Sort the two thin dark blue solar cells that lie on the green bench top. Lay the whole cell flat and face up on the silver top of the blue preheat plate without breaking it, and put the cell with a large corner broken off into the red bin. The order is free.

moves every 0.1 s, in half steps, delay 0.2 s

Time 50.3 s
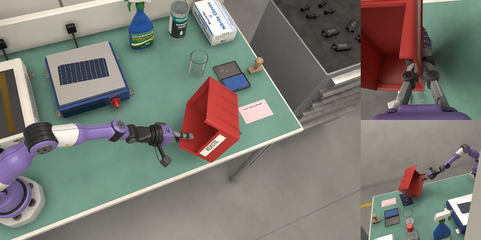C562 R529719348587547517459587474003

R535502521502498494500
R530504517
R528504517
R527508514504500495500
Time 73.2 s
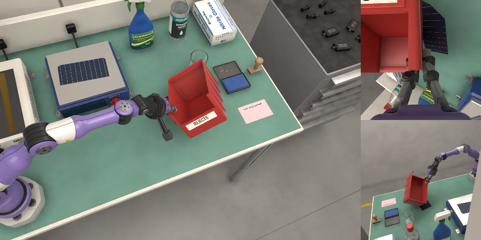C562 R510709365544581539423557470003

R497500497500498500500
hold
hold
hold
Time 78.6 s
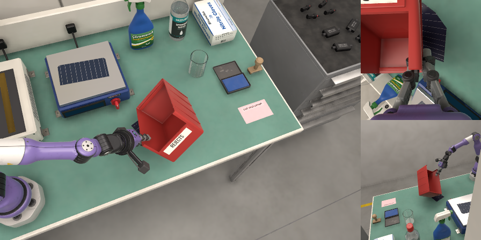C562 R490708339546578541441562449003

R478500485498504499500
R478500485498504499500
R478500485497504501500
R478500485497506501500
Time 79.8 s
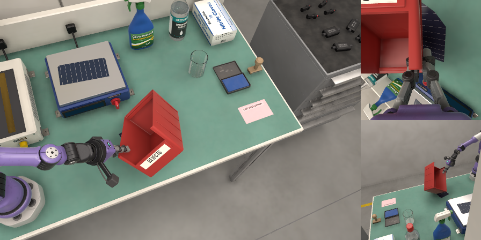C562 R475708329553578534435563456003

R505494498
R511488498
R515484501500500500500
R514484507502498501500
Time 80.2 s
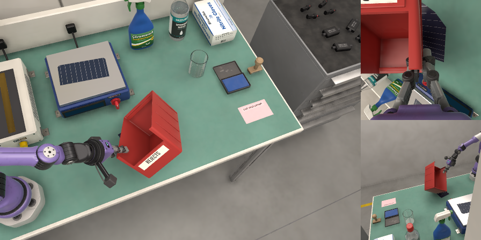C562 R475707329552579533434562456003

R523482519509496505500
R532484529514494509500
R538488535516494514500
R541492539518494520500
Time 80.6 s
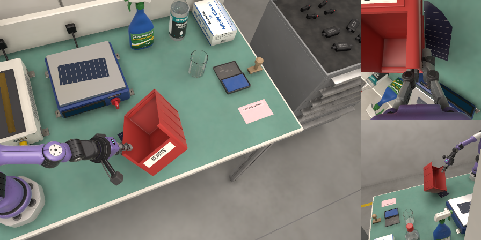C562 R479705331546581537432559456003

R540500541520494520500
R540508541523496519500
R536514541522498521500
R532518540522500521500
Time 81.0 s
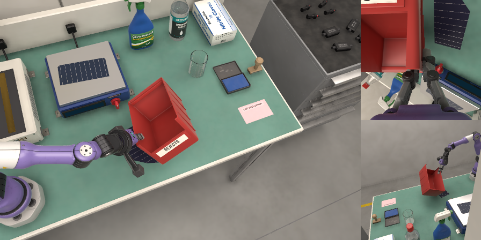C562 R487704339532582547426552459003

R528522540522500521500
R523526541522502521500
R519532541522502521500
R516534538522502521500
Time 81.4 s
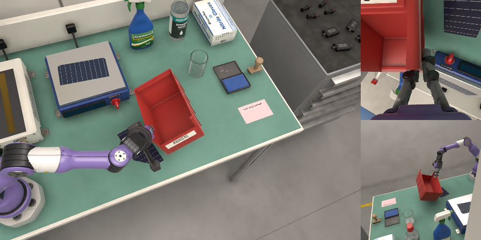C562 R494709348516579559417543464003

R514528525518502515500
R512522509514502509500
R508516501509500503500
R505514498506500502500
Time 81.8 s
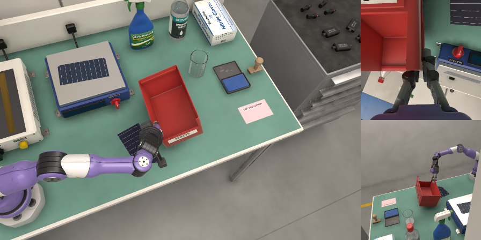C562 R497716355504573569411533470003

R505514498506500500500
R504512500
R502508501
hold
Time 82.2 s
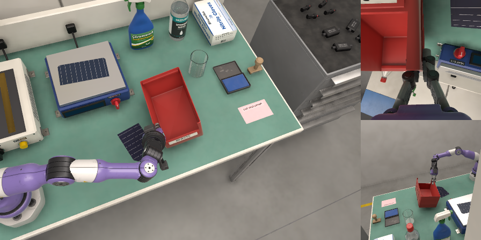C562 R498720355502569573410532472003

hold
hold
R502502501498500499514
R502502501498500499505
R501502503501500498500
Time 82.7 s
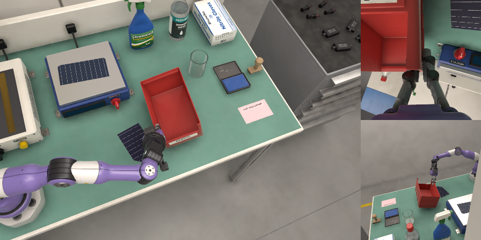C562 R498721355502568573410532472003

hold
hold
hold
R499500502498500499511
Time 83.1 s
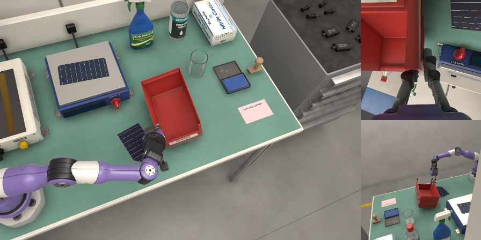C562 R498721355502568573410532472010

R496502505495502496500
R498506506491504495522
R501506503491504495500
R504504501491502495529
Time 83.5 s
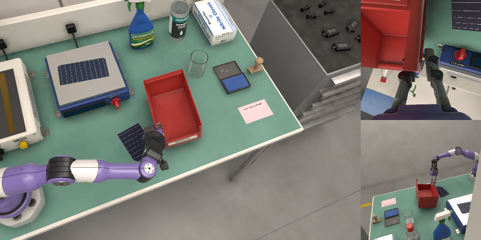C562 R498721356503569572410533472011

R506504500491502495500
R508502501493504495513
R509502499493504495500
R511502500491504495513
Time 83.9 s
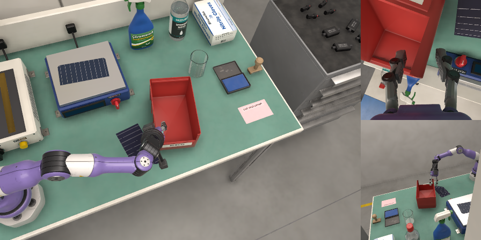C562 R499723356508574567411535472044

R511502500491504495500
R509500499495504496507
hold
R502500501499500497500
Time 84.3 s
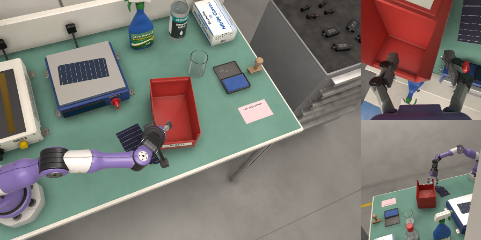C562 R501723356512577562411537472066

R500500500
R499492502500500500500
R499476504
R498464506
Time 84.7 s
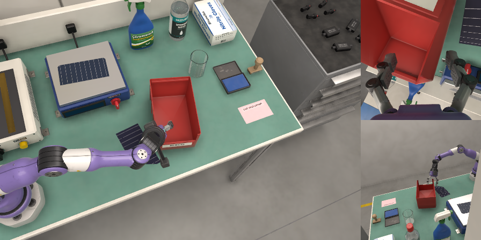C562 R502723356514578561412538472070

R497460509
R475468510499498502500
R439482509497498503500
R431498513489496502491
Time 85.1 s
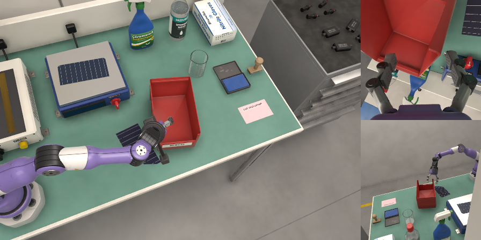C562 R500715358514578561412538472070

R450514520479492499500
R468520522473490498500
R476518519470490501500
R477516517468490505500
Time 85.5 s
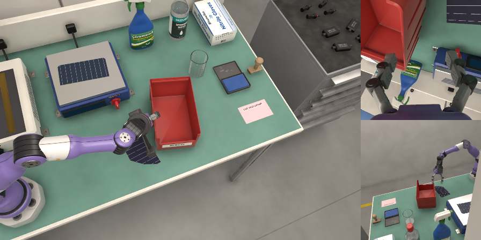C562 R488716361512584553413534465070

R470518519469488508500
R464526521471488510500
R461532520469488514500
R458540521469490514507
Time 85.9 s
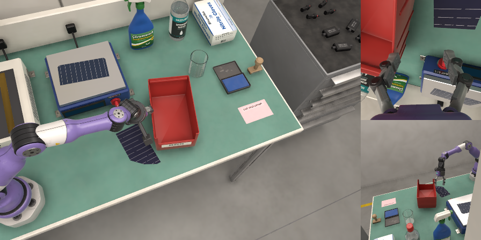C562 R483717365508594533415523453064

R457550523472494511500
R461566518476496506500
R467582509483496504500
R478572502490498503500
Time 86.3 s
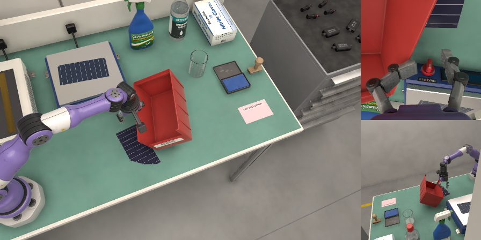C562 R474726369498599512417505445057

R492536499
hold
hold
R498502499
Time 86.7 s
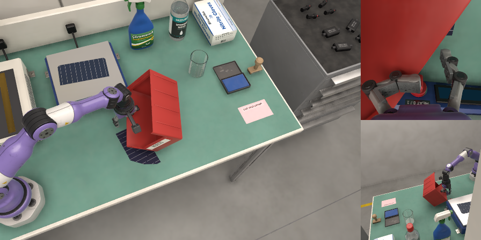C562 R471737370496600506417500444056

hold
R500502500
hold
hold
